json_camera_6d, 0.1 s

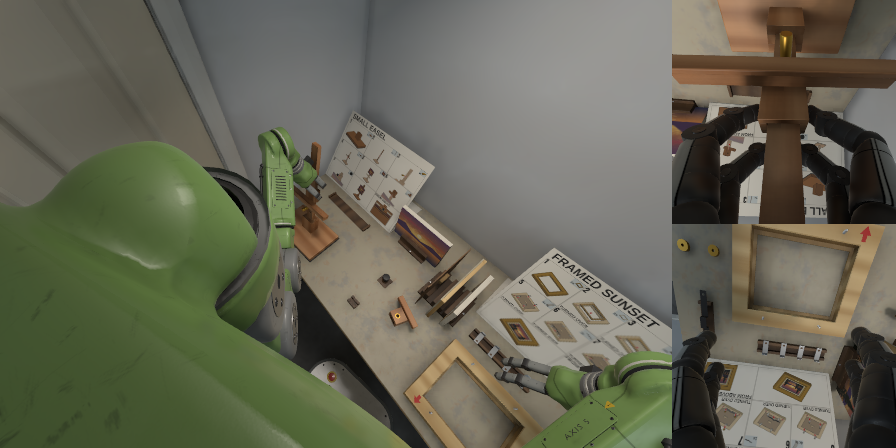R 425 360 538, 0 57 82, -75 -55 38, 126, tips 18 -74 147, 18 74 147, -18 74 147, -18 -74 147. L -69 -124 866, 32 28 91, -67 -61 42, 36, tips 19 25 146, 18 -27 146, -18 -5 140, -18 5 140. Base. Head 42 55. Camera 857, 0 -57 -82
{"right": {"position": [0.425, 0.360, 0.538], "rotation": [-0.664, 0.615, -0.425, -0.748, -0.546, 0.378], "gripper": 0.126, "thumb": [0.018, -0.074, 0.147], "index": [0.018, 0.074, 0.147], "middle": [-0.018, 0.074, 0.147], "ring": [-0.018, -0.074, 0.147]}, "left": {"position": [-0.069, -0.124, 0.866], "rotation": [-0.666, 0.745, 0.006, -0.675, -0.606, 0.421], "gripper": 0.036, "thumb": [0.019, 0.025, 0.146], "index": [0.018, -0.027, 0.146], "middle": [-0.018, -0.005, 0.140], "ring": [-0.018, 0.005, 0.140]}, "base": [0.000, 0.000, 0.000], "head": [0.726, 0.965]}

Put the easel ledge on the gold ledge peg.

{"right": {"position": [0.425, 0.360, 0.538], "rotation": [-0.664, 0.615, -0.425, -0.748, -0.547, 0.377], "gripper": 0.126, "thumb": [0.018, -0.074, 0.147], "index": [0.018, 0.074, 0.147], "middle": [-0.018, 0.074, 0.147], "ring": [-0.018, -0.074, 0.147]}, "left": {"position": [-0.070, -0.117, 0.874], "rotation": [-0.666, 0.746, 0.005, -0.676, -0.607, 0.419], "gripper": 0.021, "thumb": [0.019, -0.004, 0.134], "index": [0.018, 0.015, 0.127], "middle": [-0.018, 0.012, 0.131], "ring": [-0.018, -0.012, 0.131]}, "base": [0.000, 0.000, 0.000], "head": [0.725, 0.965]}
